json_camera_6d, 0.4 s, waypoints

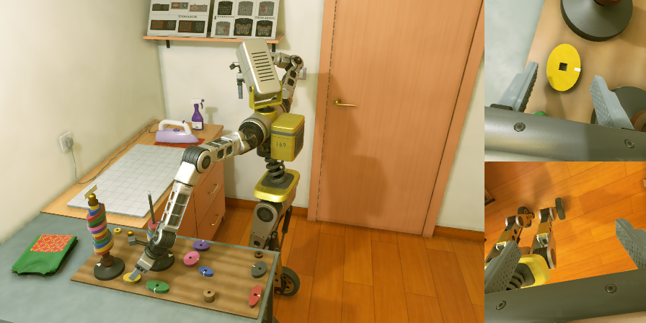R 16 -368 2042, 2 88 47, 41 -44 80, 110. L -384 394 1380, -59 65 48, 19 -47 86, 62. Base. Camera 1894, -2 -88 -47
{"right": {"position": [0.016, -0.368, 2.042], "rotation": [-0.911, -0.181, 0.372, 0.413, -0.435, 0.800], "gripper": 0.110}, "left": {"position": [-0.384, 0.394, 1.380], "rotation": [-0.784, -0.601, -0.155, 0.188, -0.467, 0.864], "gripper": 0.062}, "base": [0.000, 0.000, 0.000]}

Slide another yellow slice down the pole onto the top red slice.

{"right": {"position": [0.017, -0.368, 2.042], "rotation": [-0.911, -0.181, 0.372, 0.413, -0.435, 0.800], "gripper": 0.110}, "left": {"position": [-0.404, 0.425, 1.401], "rotation": [-0.787, -0.593, -0.172, 0.164, -0.469, 0.868], "gripper": 0.062}, "base": [0.000, 0.000, 0.000]}
